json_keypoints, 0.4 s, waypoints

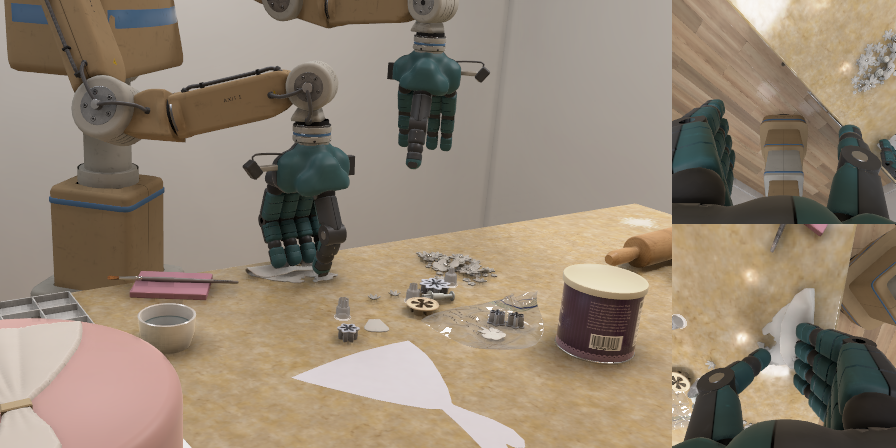R 539 -349 33, 4 -4 -100, -71 71 -6, 34, tips 0 -33 181, 43 27 184, 14 27 184, -14 27 184, -43 27 184. L 665 -9 155, 0 0 -100, 0 -100 0, 156, tips 0 97 180, 43 -93 183, 14 -93 183, -14 -93 183, -43 -93 183. Camera 815 -1514 456, -19 94 -30, 97 22 6
{"right": {"points": [534.0, -344.4, 153.0, 558.5, -368.6, 34.8, 520.1, -330.1, 31.5], "thumb": [0.0, -33.3, 181.2], "index": [42.7, 27.0, 183.7], "middle": [14.2, 27.0, 183.7], "ring": [-14.2, 27.0, 183.7], "little": [-42.7, 27.0, 183.7]}, "left": {"points": [665.2, -9.6, 275.5, 665.1, -97.5, 155.2, 664.4, 78.9, 155.7], "thumb": [0.0, 96.6, 180.2], "index": [42.7, -93.4, 183.4], "middle": [14.2, -93.4, 183.4], "ring": [-14.2, -93.4, 183.4], "little": [-42.7, -93.4, 183.4]}}

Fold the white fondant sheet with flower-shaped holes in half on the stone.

{"right": {"points": [540.4, -351.3, 151.2, 564.1, -374.0, 32.0, 522.2, -332.0, 30.4], "thumb": [0.0, -33.3, 180.6], "index": [42.7, 30.0, 183.7], "middle": [14.2, 30.0, 183.7], "ring": [-14.2, 35.0, 183.7], "little": [-42.7, 30.0, 183.7]}, "left": {"points": [665.1, -9.2, 275.4, 665.0, -97.1, 155.2, 664.4, 79.3, 155.7]}}
